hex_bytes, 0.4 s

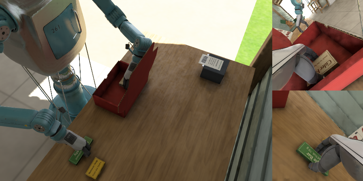R -236 894 331, 0 100 0, 90 0 -44, 37, tips 15 19 124, 21 71 126, 4 71 126. L -33 890 679, 0 100 0, 45 0 89, 53, tips 14 -11 124, 21 -79 125, 4 -79 126. Base. Camera 1689, 0 81 58, 100 0 0

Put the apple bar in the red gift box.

800800800800800800CA080889A7DB8017967DC7FF7C17EB8017FF80C80080080061A7F290E81A80C74D80C7FD77280F800800800
